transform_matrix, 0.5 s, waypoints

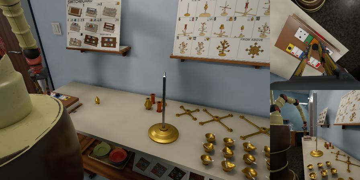R 515 350 98, 0 0 -100, -50 87 0, 24. Base. Camera -246 -476 593, 85 28 -45, 28 -96 -5
matrix: -0.869 -0.496 -0.004 0.515 -0.496 0.869 0.001 0.350 0.003 0.003 -1.000 0.098; gripper: 0.024
base: 0.000 0.000 0.000

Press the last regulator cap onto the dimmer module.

matrix: -0.869 -0.495 -0.002 0.514 -0.495 0.869 0.002 0.350 0.001 0.003 -1.000 0.088; gripper: 0.015
